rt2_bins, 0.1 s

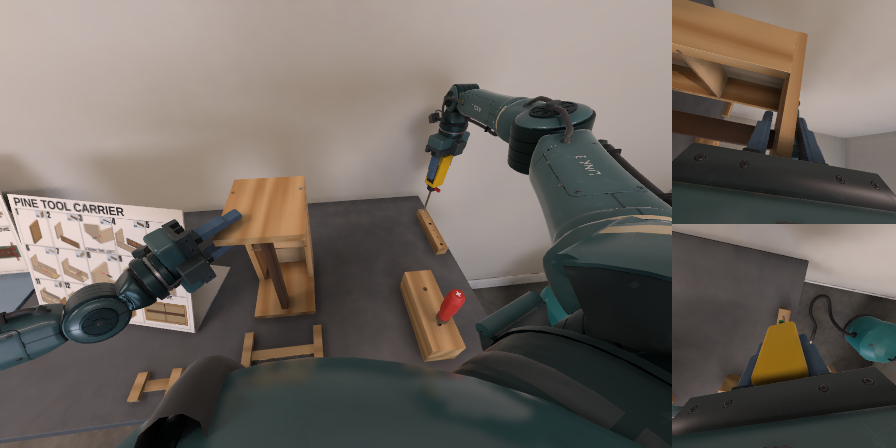R 532 -586 193, -1 0 -100, 7 -100 0, 42. L 451 -6 291, 41 -91 0, 0 0 100, 32. Base. Head -26 45. Camera 103 -36 592, 64 -31 -70, -44 -90 0

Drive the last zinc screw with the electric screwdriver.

0 128 129 129 128 128 128 181 128 128 128 128 128 128 181 128 128 128 128 128
